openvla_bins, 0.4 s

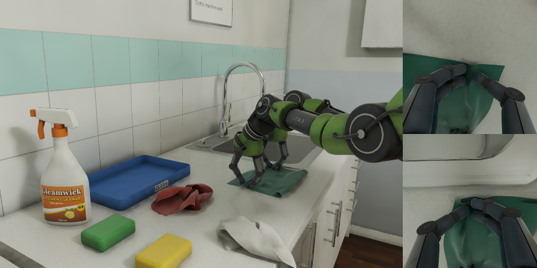R 247 108 1116, -1 97 24, 88 12 -45, 3, tips 0 -10 142, 12 10 144, -12 10 144. L 136 143 965, 0 97 25, -83 -14 54, 11, tips 0 14 143, 12 -15 144, -12 -14 145. Base. Camera 381, 1 -97 -24

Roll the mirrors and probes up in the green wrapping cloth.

133 128 125 128 128 128 0 128 139 122 128 120 124 128 119 124 133 129 125 128 128 128 0 128 121 125 128 135 126 128 135 126 128 128 128
